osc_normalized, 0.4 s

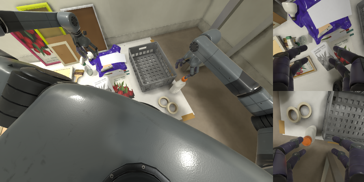R 645 -108 295, 0 0 -100, 58 81 1, 89, tips 22 -56 176, 22 52 176, -22 52 176, -22 -52 176. L 451 647 288, 0 -1 -100, 31 -95 1, 79, tips 22 54 176, 22 -44 176, -22 -44 176, -22 44 176. Camera 99 26 879, 36 18 -92, 45 -89 0

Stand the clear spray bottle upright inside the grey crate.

[-0.138, -0.259, 0.025, -0.008, -0.004, -0.269, -0.11, 0.000, 0.059, 0.001, 0.000, 0.001, 0.000, 0.000, 0.001, 0.000, 0.000, -0.001, 0.000, -0.194, 0.514, -0.098, 0.006, 0.012, 0.193, 0.31, 0.000, -0.094, 0.000, 0.000, 0.039, 0.001, 0.000, 0.039, 0.001, 0.000, -0.041, 0.001]
